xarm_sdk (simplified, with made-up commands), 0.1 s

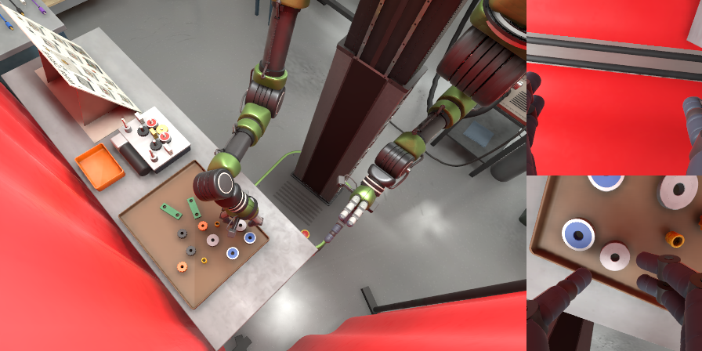R 473 -8 914, 0 -1 -100, 47 -88 1, 41, tips 0 -30 146, 12 28 147, -12 28 146. L 360 216 1070, 100 0 7, 7 0 -100, 126, tips 0 75 145, 12 -74 147, -12 -74 147. Base. Camera 694 193 1857, -36 -24 -90, -67 74 7
right.set_servo_cartesian([472.8, -8.3, 913.9, 179.3, 0.2, 28.1])
right.set_gripper_position(279)
right.move_thumb(0.0, -30.0, 145.7)
right.move_index(11.5, 28.5, 147.0)
right.move_middle(-11.5, 28.4, 146.4)
left.set_servo_cartesian([359.6, 216.0, 1070.5, -85.9, -0.1, -89.9])
left.set_gripper_position(850)
left.move_thumb(0.0, 75.2, 145.4)
left.move_index(11.5, -74.0, 146.6)
left.move_middle(-11.5, -74.0, 146.6)
base.move(0.0, 0.0, 0.0)

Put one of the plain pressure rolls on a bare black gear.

right.set_servo_cartesian([472.7, -8.4, 885.5, 179.3, 0.2, 28.1])
right.set_gripper_position(277)
right.move_thumb(0.0, -30.1, 145.6)
right.move_index(11.5, 28.6, 147.0)
right.move_middle(-11.5, 28.5, 146.3)
left.set_servo_cartesian([359.6, 215.9, 1070.5, -85.8, -0.1, -89.9])
left.move_index(11.5, -74.1, 146.5)
left.move_middle(-11.5, -74.1, 146.5)
